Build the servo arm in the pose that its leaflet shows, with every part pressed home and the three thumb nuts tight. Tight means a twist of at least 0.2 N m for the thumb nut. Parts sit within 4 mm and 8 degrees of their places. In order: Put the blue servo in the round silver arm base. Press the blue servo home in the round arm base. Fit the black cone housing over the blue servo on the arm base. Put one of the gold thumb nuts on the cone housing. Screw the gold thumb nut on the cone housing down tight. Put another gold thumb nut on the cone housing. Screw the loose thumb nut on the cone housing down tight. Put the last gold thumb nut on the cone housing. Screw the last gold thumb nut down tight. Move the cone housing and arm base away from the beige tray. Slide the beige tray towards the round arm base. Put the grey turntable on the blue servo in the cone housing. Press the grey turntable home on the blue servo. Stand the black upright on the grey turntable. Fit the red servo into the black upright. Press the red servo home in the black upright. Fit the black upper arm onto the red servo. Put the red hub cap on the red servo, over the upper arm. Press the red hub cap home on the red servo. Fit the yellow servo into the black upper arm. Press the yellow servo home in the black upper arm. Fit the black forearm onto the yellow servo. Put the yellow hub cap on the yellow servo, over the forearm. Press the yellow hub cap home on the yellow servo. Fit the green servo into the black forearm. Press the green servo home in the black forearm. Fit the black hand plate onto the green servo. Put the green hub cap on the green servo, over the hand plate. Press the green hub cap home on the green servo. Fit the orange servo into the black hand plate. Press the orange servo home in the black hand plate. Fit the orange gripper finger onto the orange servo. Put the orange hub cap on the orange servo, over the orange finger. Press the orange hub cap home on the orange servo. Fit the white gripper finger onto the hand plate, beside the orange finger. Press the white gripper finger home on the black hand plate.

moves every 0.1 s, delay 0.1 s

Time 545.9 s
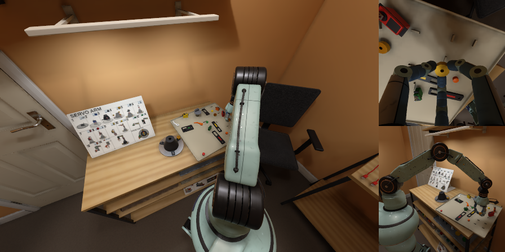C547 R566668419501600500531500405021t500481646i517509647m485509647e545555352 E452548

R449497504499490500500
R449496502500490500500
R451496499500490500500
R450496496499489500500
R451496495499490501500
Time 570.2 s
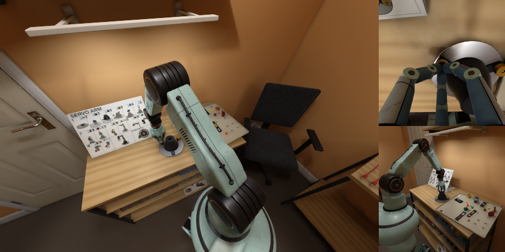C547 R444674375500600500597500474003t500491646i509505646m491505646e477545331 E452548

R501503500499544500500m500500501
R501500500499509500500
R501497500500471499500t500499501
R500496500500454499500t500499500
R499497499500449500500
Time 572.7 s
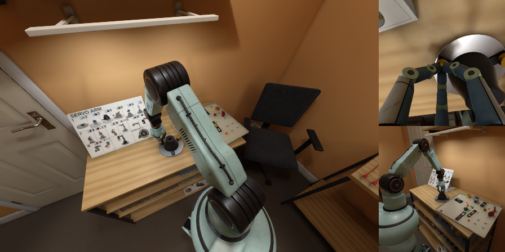C547 R444674375500600500590500457004t500490646i509505646m491505646e477545331 E452548

R500500500500509500500
R500497500500471499500m500499501
R500496500500453499500
R500498500500451500500
R501502499500450500500
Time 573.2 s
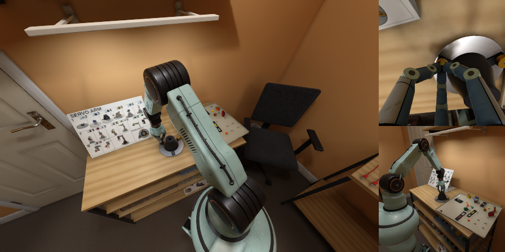C547 R445673375500600500598499479004t500490647i509506647m491505647e478544330 E452548

R501505500500452500500
R500504500500470500500
R500502500500490500500i500499500m500501500
hold
Rt500500499
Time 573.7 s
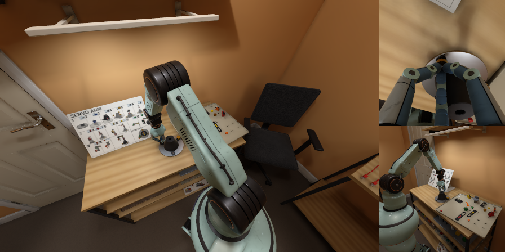C547 R445674375500600500594500534003t500490647i508506647m491504647e478544331 E452548

R500502500500504500500i501499499
R500504500500522500500m500502500
R500505500500541500500m500502500
R499506500500549500500
R499506501500552500500t500499501m498501501
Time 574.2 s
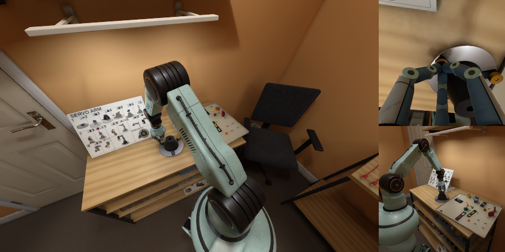C547 R445674375500600500600500494002t500491646i509504646m493505646e477545331 E452548

R500504501500551500500i500500501
R500502501500544500500t500498502
R500499500500510500500m497500502
R500496500500471500500i500501501
R500496500500454500500t500498501
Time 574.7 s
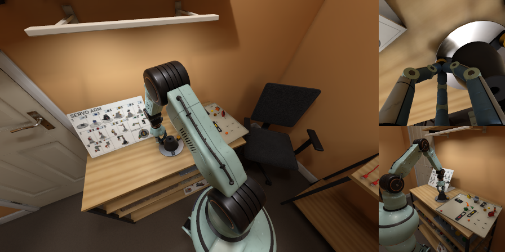C547 R445674375500600499584499445004t500490647i509504647m491506647e478544331 E452548

R500498500500450500500t500500499m501499500
R500501500500449500500m501499499
R500503500500456500500
R500506500500492500500
R500507500500531500500
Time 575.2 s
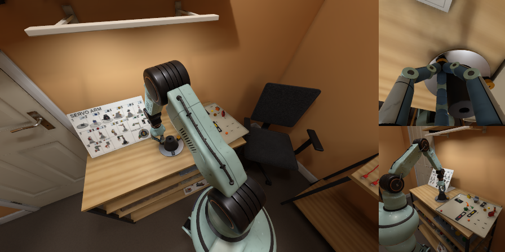C547 R445674375500600500597500524004t500490646i509505647m491505647e478544331 E452548

R500506500500548500500
R500506500500551500500
R500505500500551500500t500500501m500500501
R500503500500544500500
R500500500500508500500
